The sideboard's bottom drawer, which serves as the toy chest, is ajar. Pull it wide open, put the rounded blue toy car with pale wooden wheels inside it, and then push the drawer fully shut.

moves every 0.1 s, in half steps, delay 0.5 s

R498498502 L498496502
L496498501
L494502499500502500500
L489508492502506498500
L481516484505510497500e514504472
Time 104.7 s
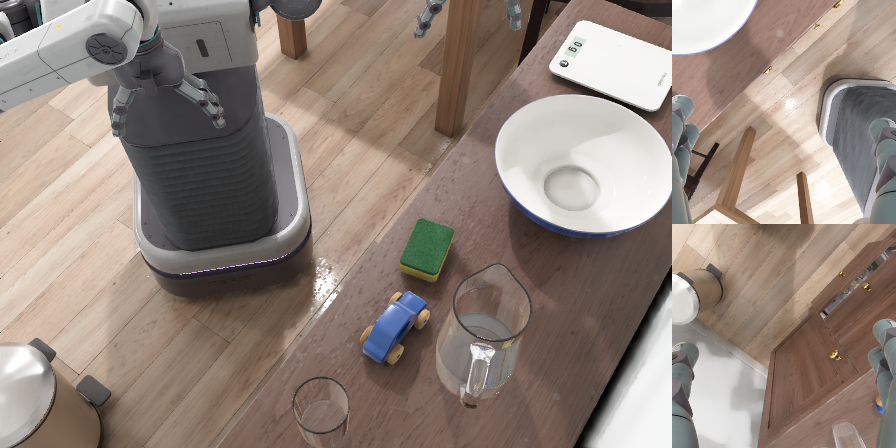C557 R432701425500600500599500516126t500425646i512574647m488574647e348684419 L546695466500600500401500484126t500575645i512426647m488426647e541677551

L474526479507514497500
L470534474509518498500e525514458
L463540472509522498500e528520452
L459548472508524500500e528526449
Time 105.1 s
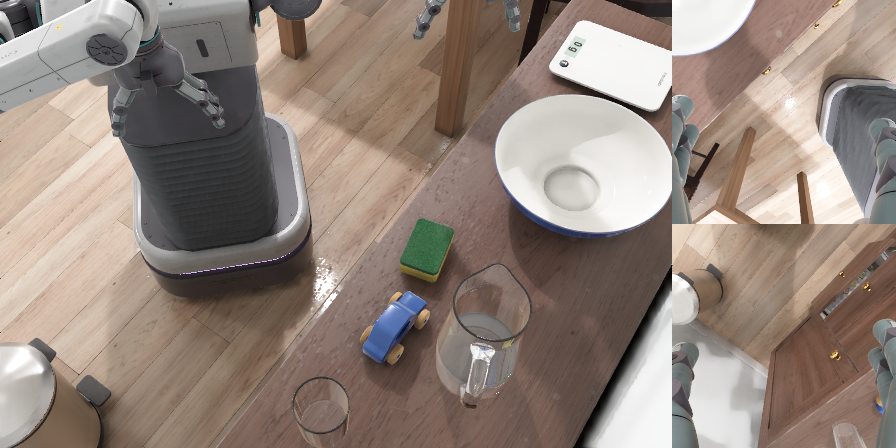C557 R432701425500600500599500516126t500425646i512574647m488574647e348684419 L546695465500600501401500485126t500575645i512426647m488426647e541677551

L452554472508526500500e529530447
L452558476506528499500e528536449
L451560482506528501500e528544450
L449566488504528503500e528554450
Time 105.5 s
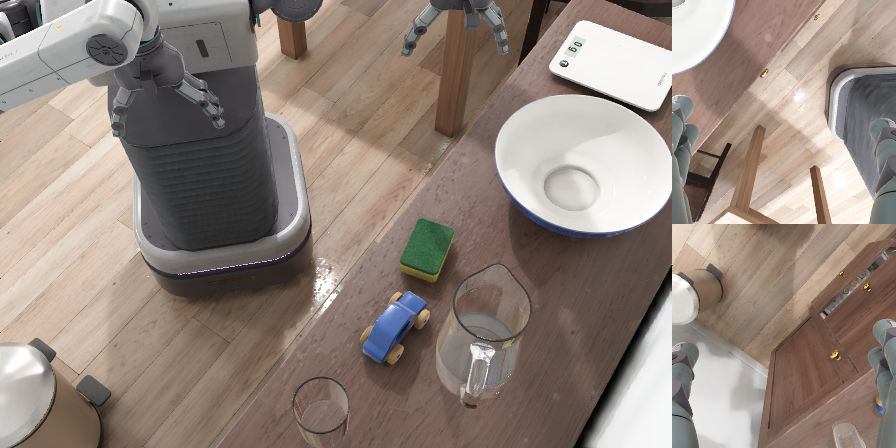C557 R432701424500600500599500516126t500425646i512574647m488574647e348684419 L540702460502600506400502497126t500575645i512426647m488426647e545679545

L451566492501528504500e525558458
L451564499501526506500e519562465
L454564507499522506500e516568472
L459562510497520506500e511572484
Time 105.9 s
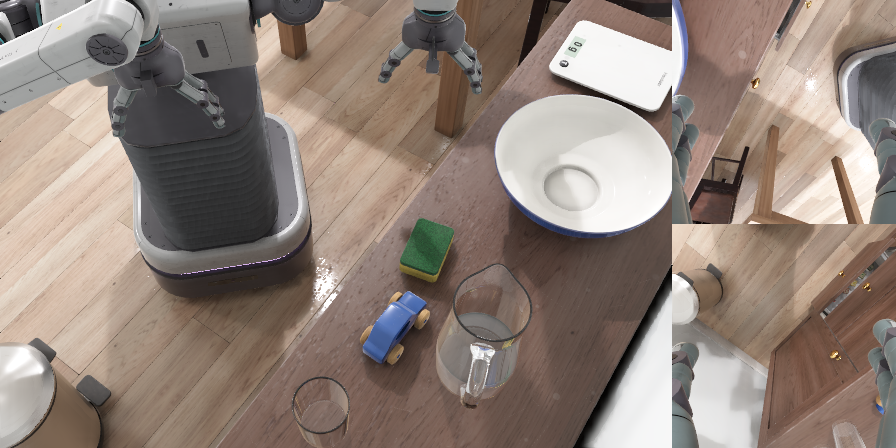C557 R432701424500600500599500516126t500425646i512574647m488574647e348684419 L531715454505599511402503517126t500575645i512426647m488426647e551686535

L464556517496516507500
L469556522496514507500e504574503
L475548526493510507500e499566514
L477544532493506505500e495556526
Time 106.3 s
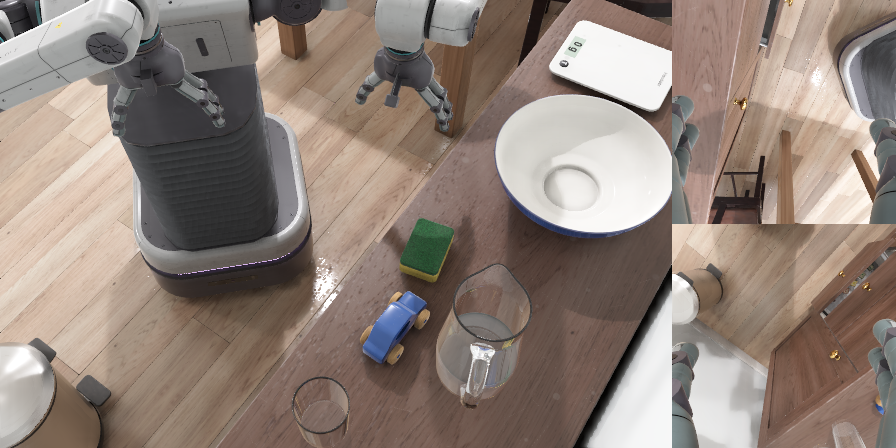C557 R432701425500600500599500516126t500425646i512574647m488574647e348683419 L521730452504599513407499536126t500575645i512426647m488426647e556699526

R496504501 L481550537495502503500e493562533
L488538530493500503500e491550535
R498496502 L492530531494498501500e489540537
L493530533496496499500e486538538
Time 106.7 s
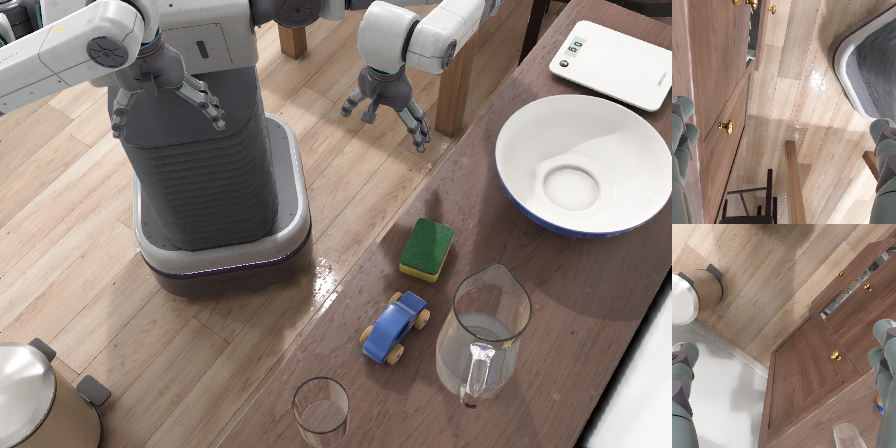C557 R432700424500600500599500516126t500425646i512574647m488574647e348684419 L514742455500600509412496547126t500575645i512426647m488426647e558717524

L496518530496496499500e487524536
L499518528496496499500e489518535
L499516524498496498500
R498498498 L500512518498496498500e491510523
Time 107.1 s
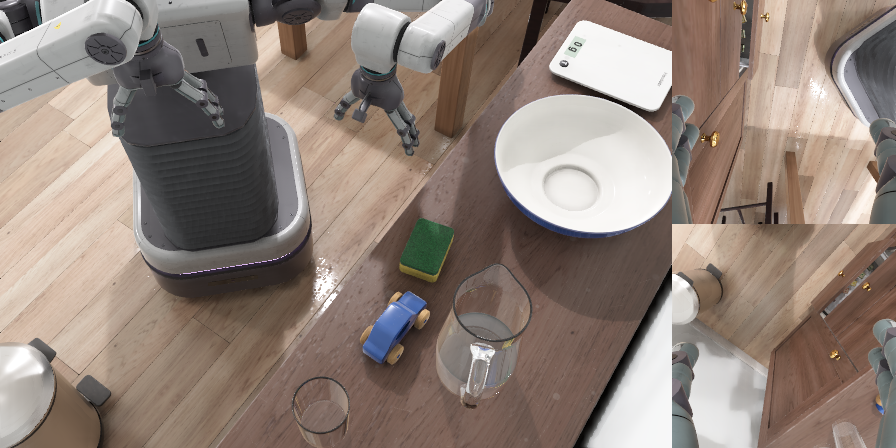C557 R432701424500600500599500516126t500425646i512574647m488574647e348683419 L510752461498600504413496548126t500575645i512426647m488426647e557729531

L499506514498496498500
L499502514
hold
hold
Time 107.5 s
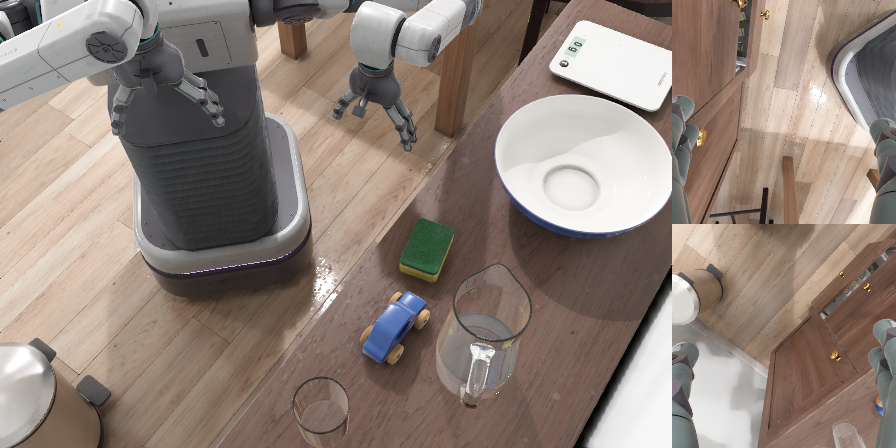C557 R432701425500600500599500516126t500425646i512574647m488574647e348684419 L510757467499600501411498546126t500575645i512426647m488426647e553737540

hold
hold
hold
hold
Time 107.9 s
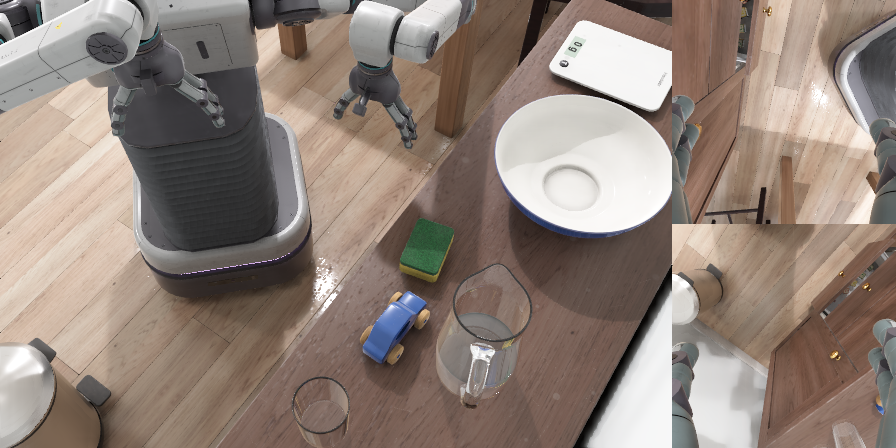C557 R432701425500600500599500516126t500425646i512574647m488574647e348684419 L510759470500600500410500544126t500575645i512426647m488426647e551740544

hold
L495494503
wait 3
Le502486502
Le503476507
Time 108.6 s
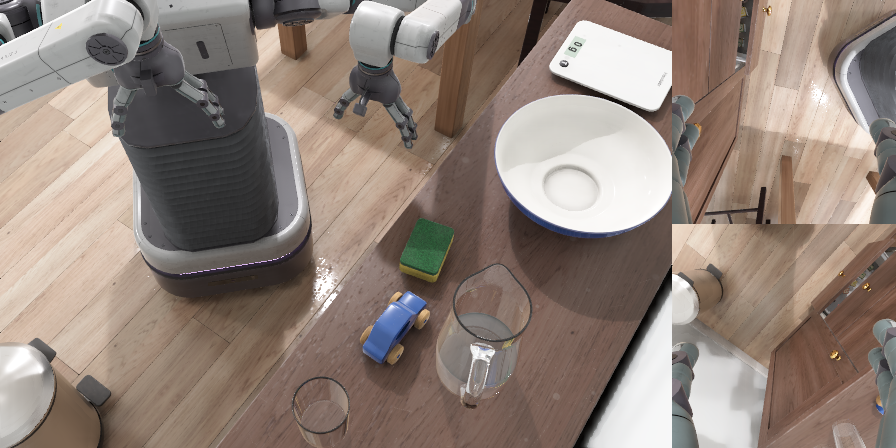C557 R432701425500600500599500516126t500425646i512574647m488574647e348684419 L510759470500600500410500544126t500575645i512426647m488426647e551740544

Le504466509
Le504468509
Le505468507
Le505468507
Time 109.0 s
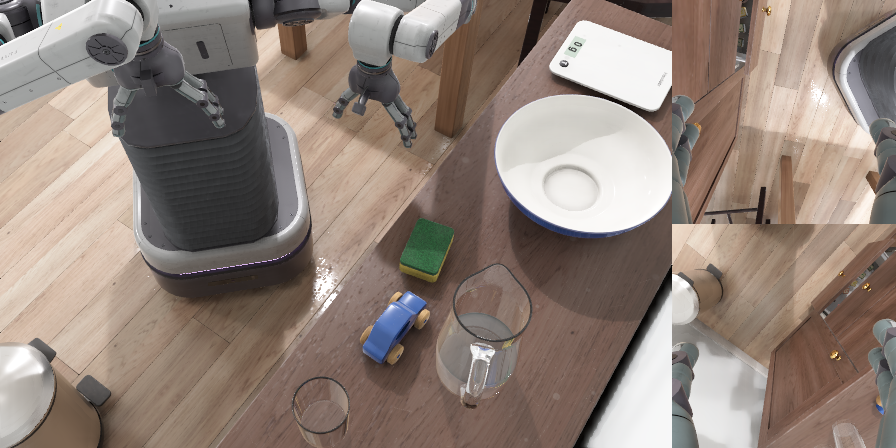C557 R432701425500600500599500516126t500425646i512574647m488574647e348684419 L510759470500600500410500544126t500575645i512426647m488426647e551740544

Le503472507
Le503470507
Le503468507
Le503472505
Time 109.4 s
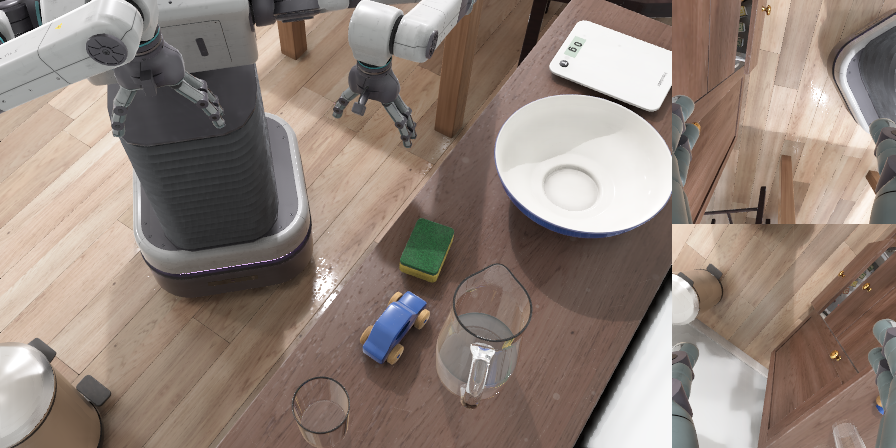C557 R432701425500600500599500516126t500425646i512574647m488574647e348683419 L510759470500600500410500544126t500575645i512426647m488426647e552735547

L498504500t500495500i500505500m500505500
L494520501500506500500t500489500i500511500m500511500
L487540504500512500500t500488500i500512500m500512500
L484560509500516498500t500490500i500511500m500511500
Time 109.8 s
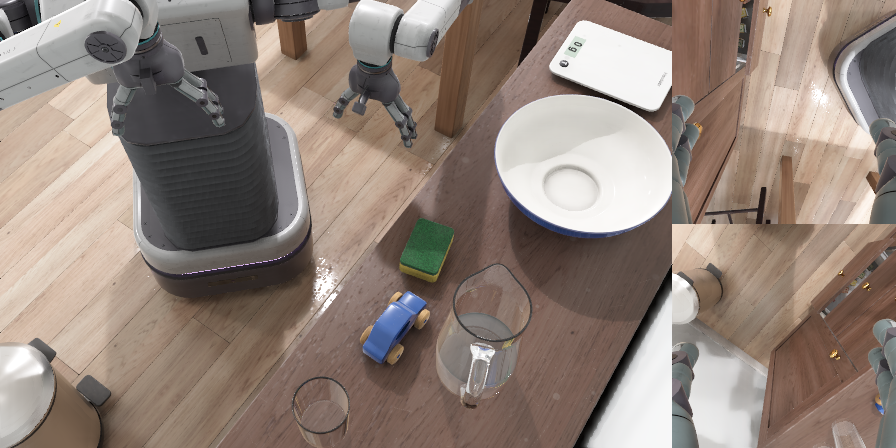C557 R432701425500600500599500516126t500425646i512574647m488574647e348683419 L510759471500600501410500544126t500575645i512426647m488426647e552728550

L482564511500518498500t500492500i500511500m500511500
L484548509500514500500t500494500i500511500m500511500
L489530504500508500500t500495500i500511500m500511500
L491524502500506500500t500494500i500511500m500511500e505484493
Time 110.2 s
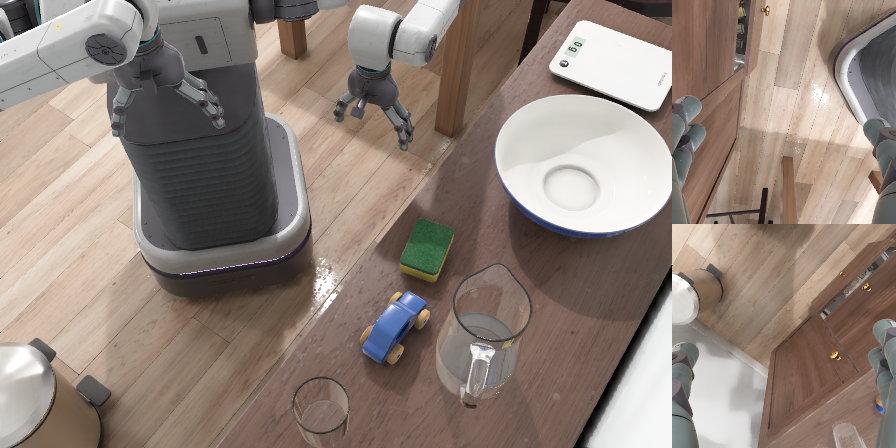C557 R432701425500600500599500516126t500425646i512574647m488574647e348683419 L509762470500600501411499546117t500568646i512434647m488434647e552726551

Re505508497 L491522502500506500500t500493500i500511500m500511500e508464491
L491524502500508500500t500492500i500510500m500510500e509444485
L488540500502512500500t500492500i500505500m500505500
L481562502502518500500t500491500i500504500m500504500
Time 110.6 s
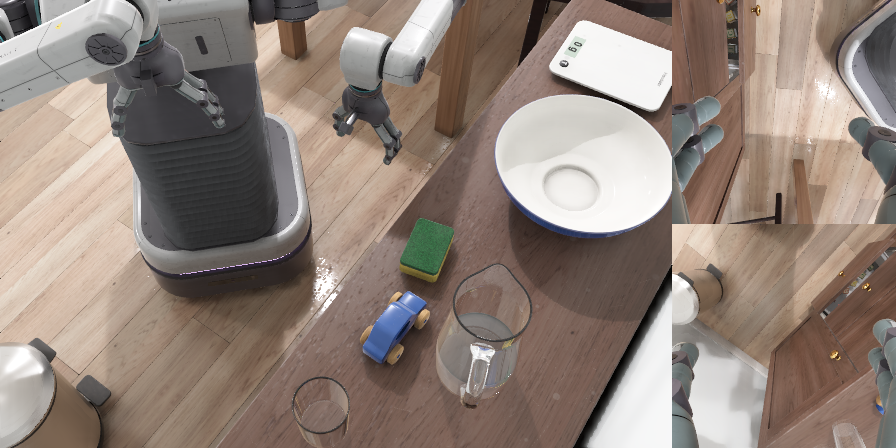C557 R432701425500600500599500516126t500425646i512574647m488574647e348683419 L506774472500600501417500556094t500558646i512447647m488447647e551727553

L477576504500520500500t500491500
L474574509500520498500t500499500i500504500m500504500e511510463
Re503504496 L475566513500520498500t500501500i500501500m500501500
L479556512500516500500t500500499
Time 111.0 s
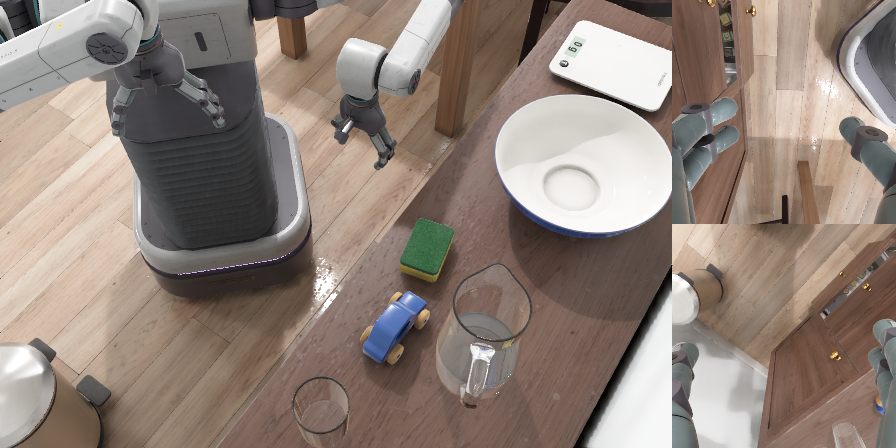C557 R432700425500600500599500516126t500425646i512574647m488574647e348683419 L505780472501600502420499560075t500550646i512459647m488459647e552720552

L484540507498512500500t500491499i500505499m500505499
L487530506498510500500t500497500i500499500m500499500
L493518505500506500500t500498500
hold
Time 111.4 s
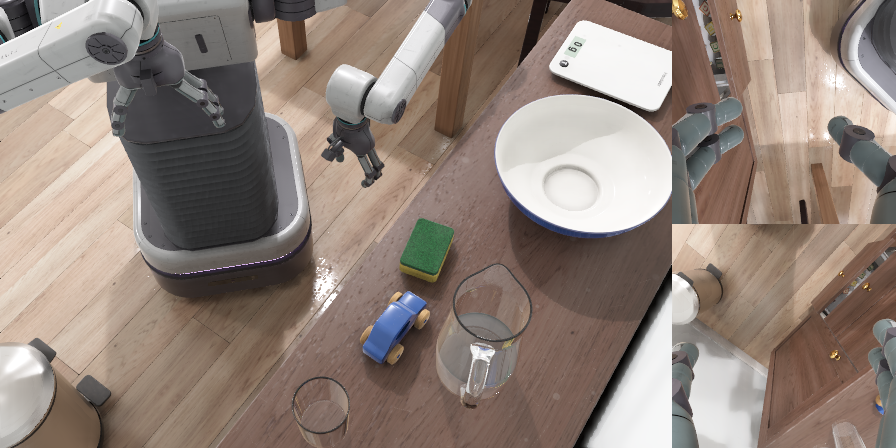C557 R432701425500600500599500516126t500425646i512574647m488574647e348684419 L500797473502600504430499571064t500543646i512462647m488462647e554718545

hold
hold
hold
hold
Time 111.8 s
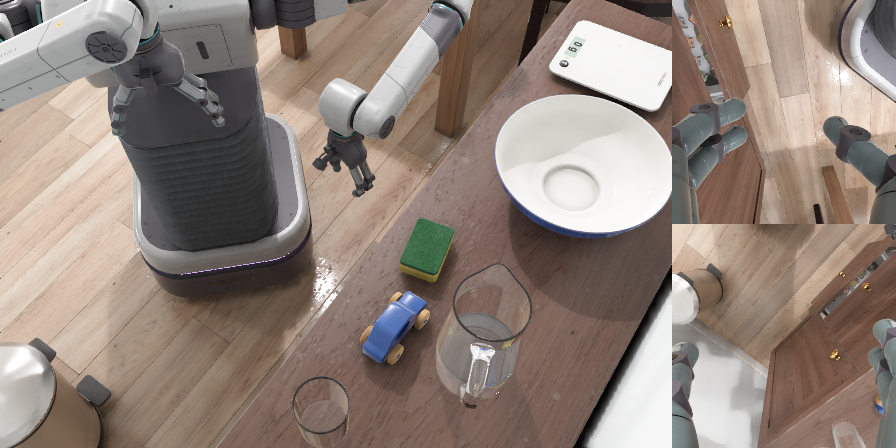C557 R432700425500600500599500516126t500425646i512574647m488574647e348683419 L497806474502600503437499577060t500540646i512463647m488463647e556721540

hold
L500498498
hold
hold
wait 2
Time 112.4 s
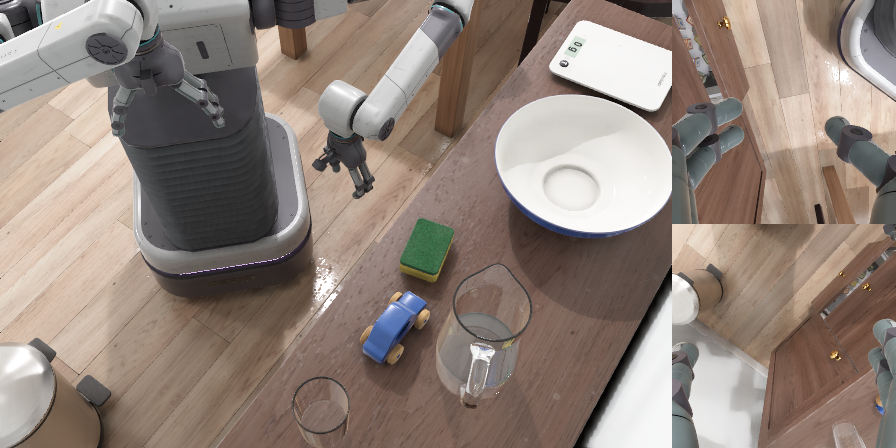C557 R432701425500600500599500516126t500425646i512574647m488574647e348684419 L497806474502600503437499577062t500540645i512461647m488461647e556721540

L502498500
L507502497
L513506496500498498500
L517510495e500508502
L523514496498496498500
L527518495498496498500e496514509
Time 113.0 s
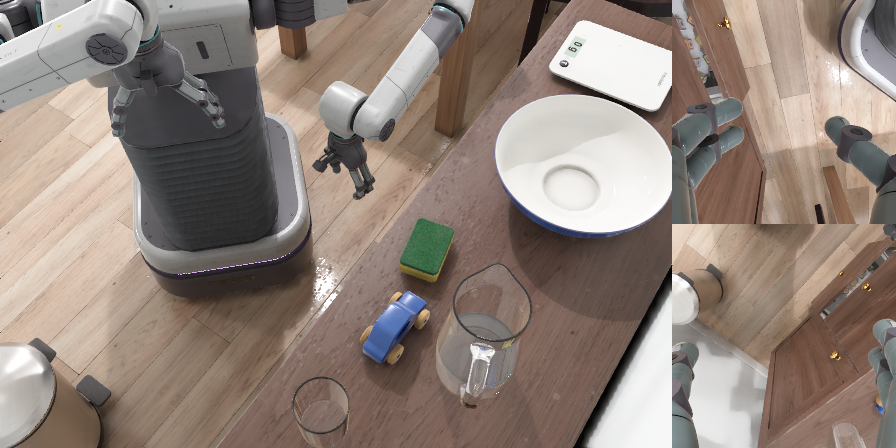C557 R432701425500600500599500516126t500425646i512574647m488574647e348684419 L497806473502600503437499577062t500540645i512461647m488461647e556721540

Re498494502 L532518494498496498500
L534526494498496498500e496518509
Re498496502 L535530497e493528515
L537538497500498498500e493536515
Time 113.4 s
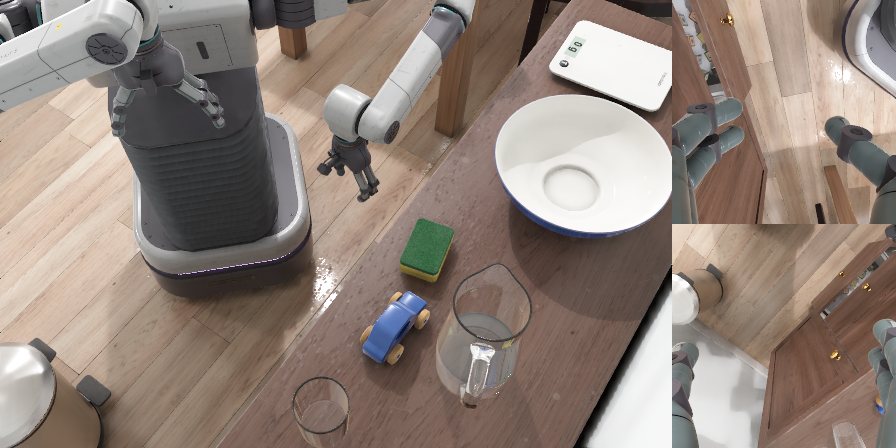C557 R432701425500600500599500516126t500425646i512574647m488574647e349685418 L500809473503600503436499577062t500540645i512461647m488461647e555722541

R498488502 L540534496498496498500e493526513
Re500502498 L538546505e492532511
L534548503500498498500e490536510
Re500496500 L530554504500500500500e489536504
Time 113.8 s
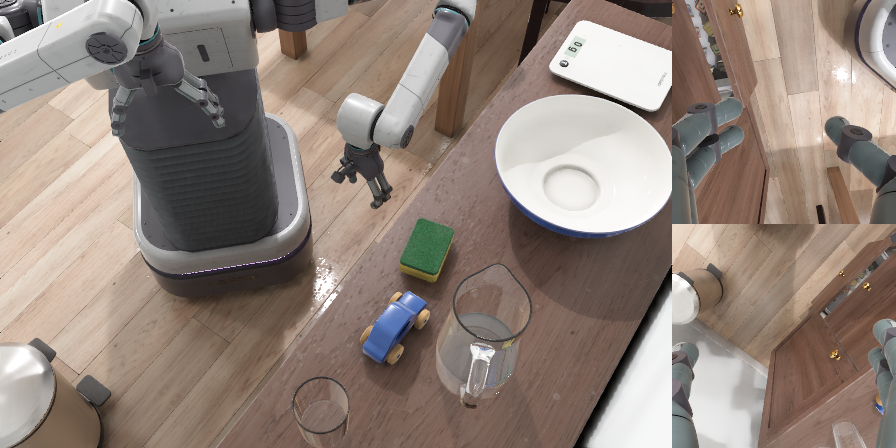C557 R432700425500600500599500516126t500425646i512574647m488574647e349684419 L507813471504600502434501575062t500540645i512461647m488461647e555723544

L525564509502502500500e488540500
R498502500 L519570508502504502500e488546498
L508578510504506503500e484556497
L499578506504510503500e480562496
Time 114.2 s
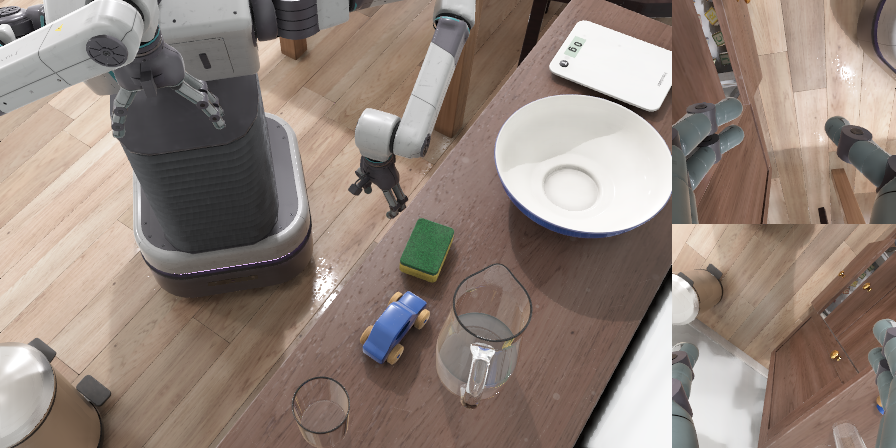C557 R432701424500600500599500516126t500425646i512574647m488574647e349684419 L515823471505600503432501574062t500540645i512461647m488461647e552731548

L489572502501512504500e482556490
R496498507 L480582508503516505500
R497498504 L469582500501518504500
L462580495501522504500
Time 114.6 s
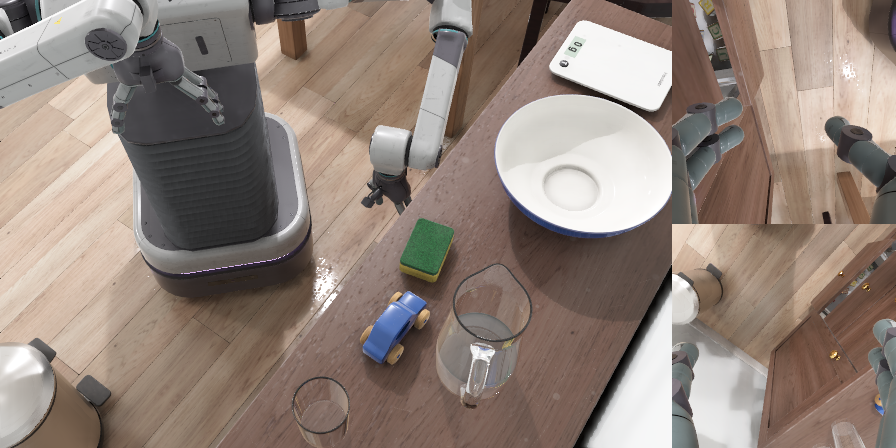C557 R432700425500600500599500516126t500425646i512574647m488574647e348684419 L521836472504600504433500574062t500540645i512461647m488461647e549739550

L454578493501524504500e474562464
L449574488502528502500e478556455
L448570486502532502500e477554451
L446570483502534502500e476552446
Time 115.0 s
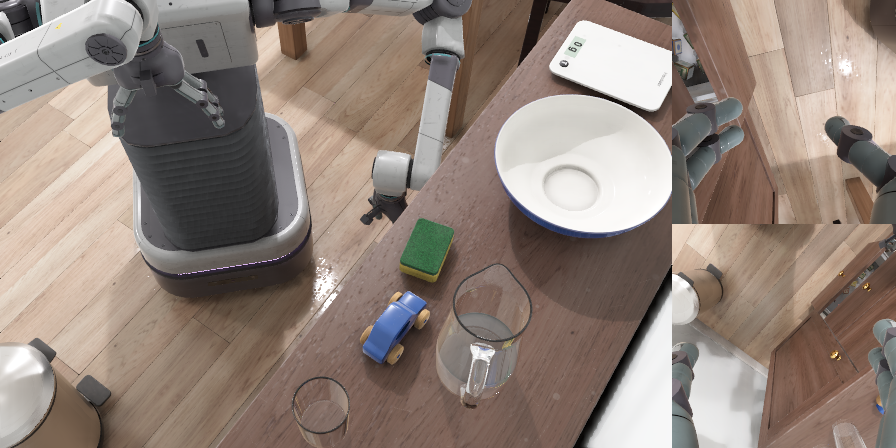C557 R432701425500600500599500516126t500425646i512574647m488574647e348684419 L519857473502600507441495581062t500540645i512461647m488461647e544755547

L449562480500536500500e477546442
L450554476498538498500e477540440
L452552474499540496500e476536436
L461544472499538496500e478530435
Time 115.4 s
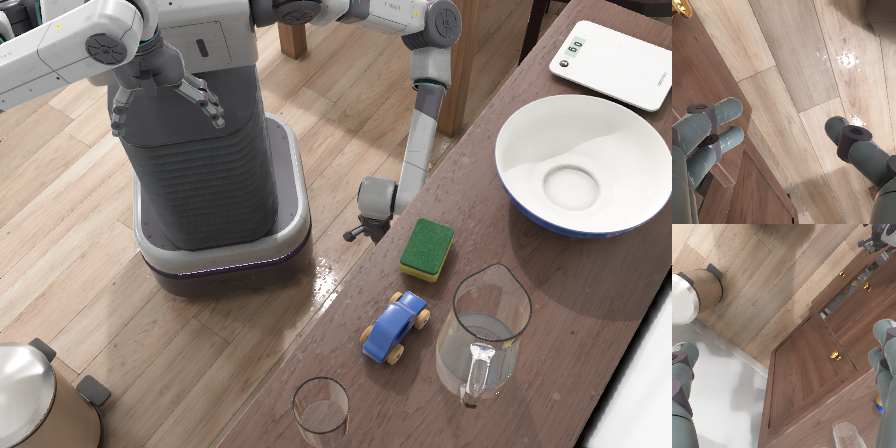C557 R432700425500600500599500516126t500425646i512574647m488574647e348683419 L510872471500600508455493589062t500540645i512461647m488461647e541764541

L467538469497540493500e478524435
L474534466498540491500e481520433
L482528466498538491500e480514437
L488526465498538489500e480510437
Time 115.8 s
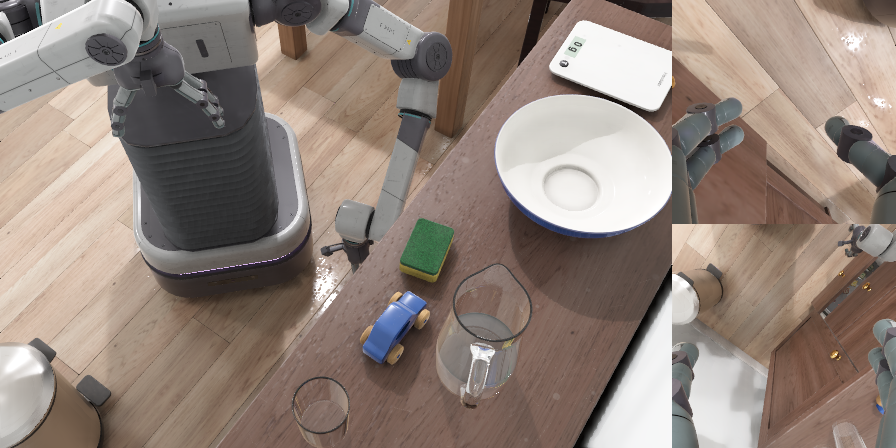C557 R432701424500600500599500516126t500425646i512574647m488574647e348684419 L498888465503600509485492599062t500540645i512461647m488461647e535776525

L497518463496536487500e481504439
L501514464496532489500e484504444
L505510462496530489500e485502450
L509508465496528489500e485500454
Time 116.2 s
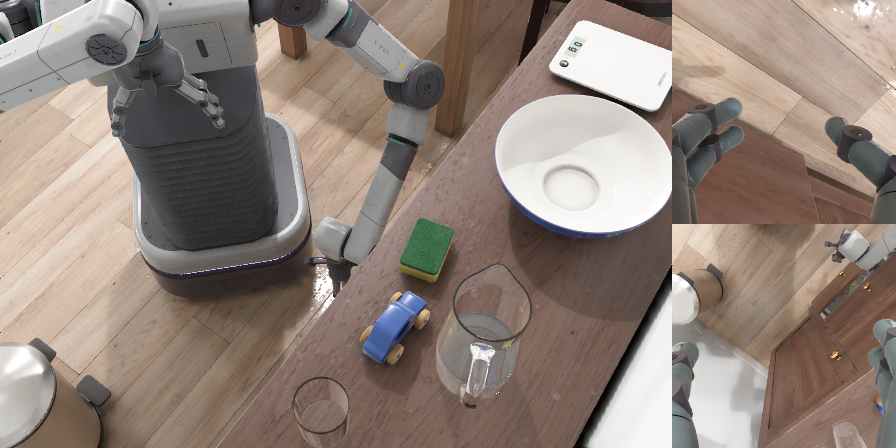C557 R432701424500600500599500516126t500425646i512574647m488574647e348684419 L492896459510599506510493599062t500540645i512461647m488461647e532779515

L511504465498524489500
L510502471498520489500e487498465
L509500475498518489500
L508498479497514493500e493498474
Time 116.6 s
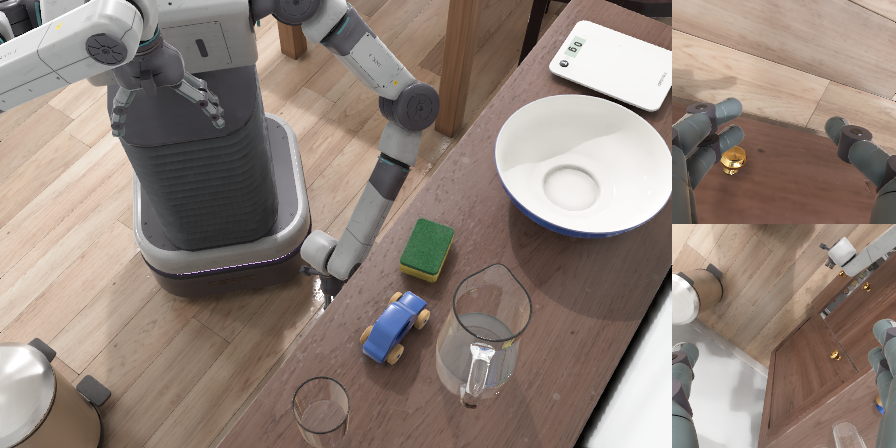C557 R432701425500600500599500516126t500425646i512574647m488574647e348683419 L491901451519598500536493593062t500540645i512461647m488461647e529780503

L507498485499510496500
L506496491
L500496498500502498500
hold
